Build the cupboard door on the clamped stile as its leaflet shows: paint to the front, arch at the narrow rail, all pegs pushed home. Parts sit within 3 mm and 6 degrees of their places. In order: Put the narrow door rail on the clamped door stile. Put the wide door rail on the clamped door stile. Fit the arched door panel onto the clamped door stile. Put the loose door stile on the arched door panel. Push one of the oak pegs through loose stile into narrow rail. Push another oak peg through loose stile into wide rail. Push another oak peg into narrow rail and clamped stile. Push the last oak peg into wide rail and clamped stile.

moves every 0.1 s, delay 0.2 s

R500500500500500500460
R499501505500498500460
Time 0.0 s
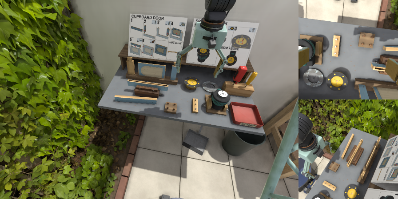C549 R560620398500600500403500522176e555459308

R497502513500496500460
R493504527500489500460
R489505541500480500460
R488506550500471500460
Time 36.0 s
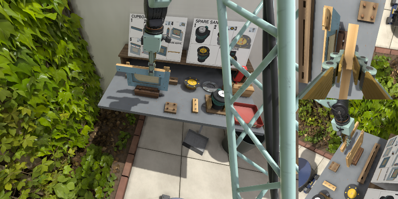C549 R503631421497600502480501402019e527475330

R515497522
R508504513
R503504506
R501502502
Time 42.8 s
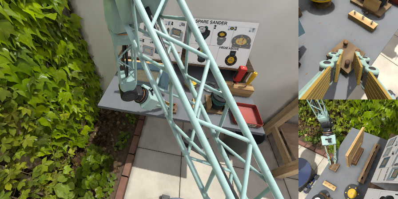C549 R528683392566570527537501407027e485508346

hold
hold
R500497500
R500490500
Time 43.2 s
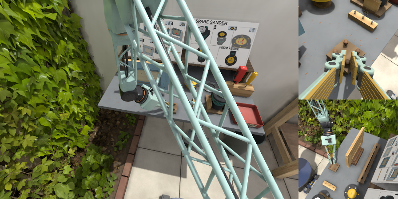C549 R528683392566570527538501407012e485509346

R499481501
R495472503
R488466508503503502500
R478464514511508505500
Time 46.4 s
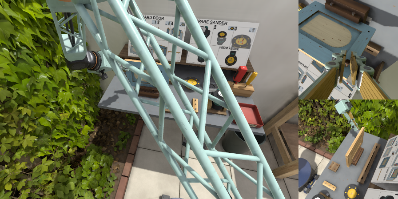C549 R459636430544564562411542520011e472491320

R502500506
R502500507
R502500509501500500500
R502500510
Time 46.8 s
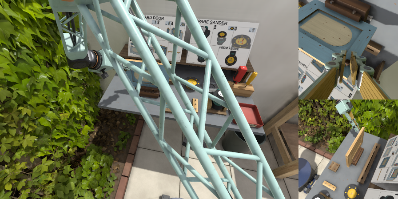C549 R460636432544564562411542519011e473491321

R502500509
R502500508
R501500506
R501500504
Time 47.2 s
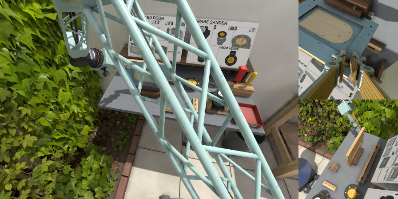C549 R461636436544564563411542520011e473493323

R501500503501499500500
hold
R500500503
hold
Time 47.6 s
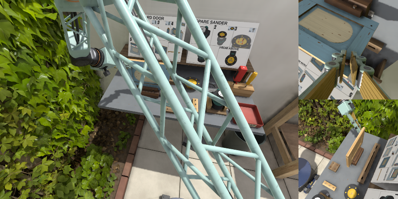C549 R461636437544564563411542519011e474493324

R500500500
R500500498500500500515
R500500498500500500500
hold
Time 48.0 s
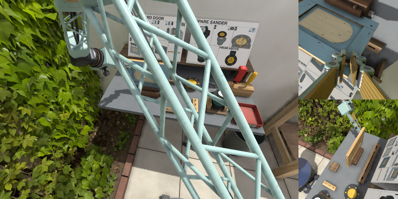C549 R461636436544564563411542520011e474493323

hold
hold
hold
R499500498
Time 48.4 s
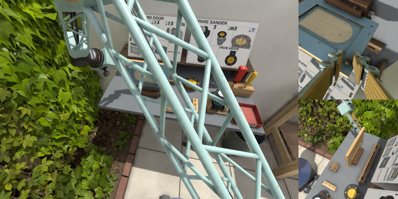C549 R461636436544564563411542520027e474493323

R498500492
R497500482
R498502468499499499500
R501504457497498497500
R508508454493495492500
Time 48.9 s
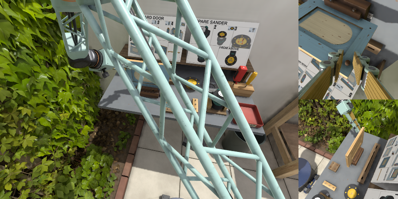C549 R460636432544564563411542520027e473492321

R518514457489491487500
R530519464484488482500
R539520469480485479500
R543521477477484478500
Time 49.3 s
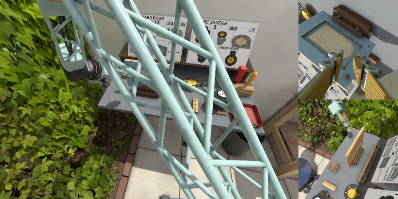C549 R463640414545564562415552508027e471487314

R544521483476483477500
R542520487476483478500
R542518489475482478500
R542516490474482479500
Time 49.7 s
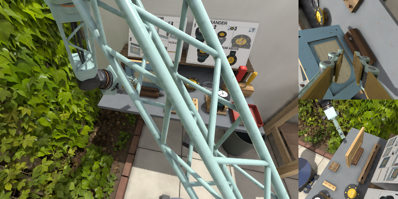C549 R480648403550566555438572470027e474487316

R542516491474482480500
R542516490474481482500
R541515490474481483500
R542515490473481483500
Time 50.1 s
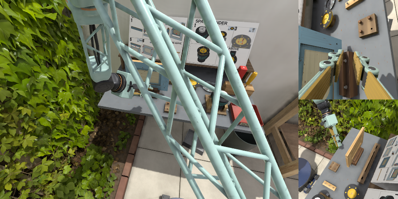C549 R498655398557568546475567430027e479489323

R544518489473481484500
R548520489474482486500
R549522489476483488500
R544523492481487491500
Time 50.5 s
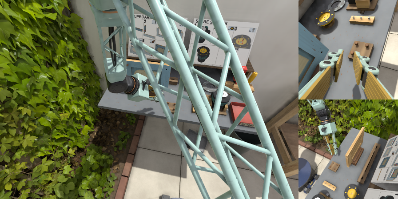C549 R516662394562570536513536408027e486492331

R536521495486491493500
R523517497491494496500
R512513499496497498500
R504506500
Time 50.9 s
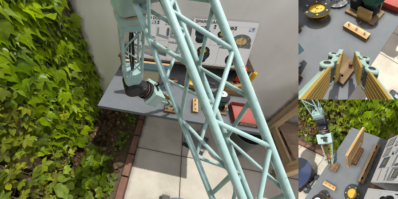C549 R535672390565571528535505407027e494497341

hold
hold
hold
R500506500499500500500
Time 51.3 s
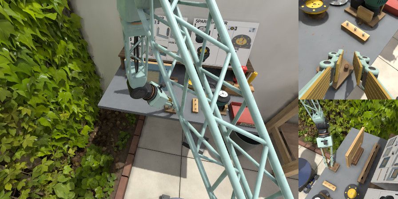C549 R538675390565571528538501408027e495500344

R500512500
R501516501
R501516500
R500512500
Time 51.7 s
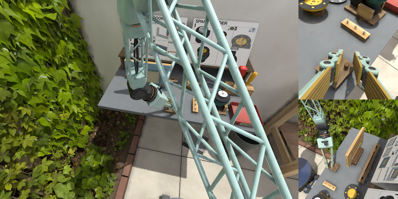C549 R538679390565571527538500407027e494502346

R499507500500500500473
R500502500
R500501500
hold
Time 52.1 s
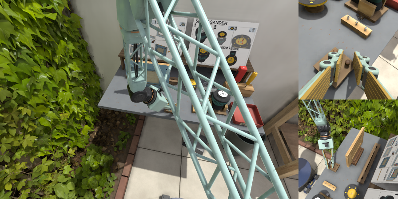C549 R538683390566571527538500407027e492507349

hold
hold
R500499500
R500492500
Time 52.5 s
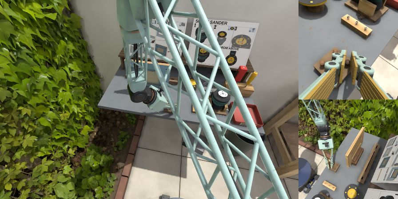C549 R538683390565571527538500407012e493507349

R500483500501501500500
R499470499506504502500
R497461500511509503500
R495459502519514505500
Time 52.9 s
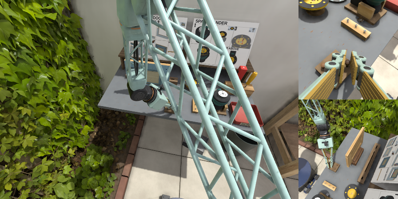C549 R538678390565571527537502407011e493504347

R494466504524518507500
R490474509527520508500
R486479512528520509500
R485483515529520510500
